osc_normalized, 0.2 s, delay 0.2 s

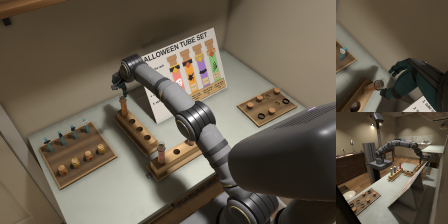R 702 52 189, -1 0 -100, 100 1 -1, 44, tips 13 11 104, 20 67 105, 5 68 105. Base. Camera -75 363 960, 55 -38 -74, -57 -82 0

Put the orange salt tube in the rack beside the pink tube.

[0.006, -0.001, -0.075, 0.000, 0.000, 0.000, -0.10, 0.000, 0.000, 0.000, 0.000, 0.000, 0.000, 0.000, 0.000, 0.000, 0.000, 0.000, 0.000]
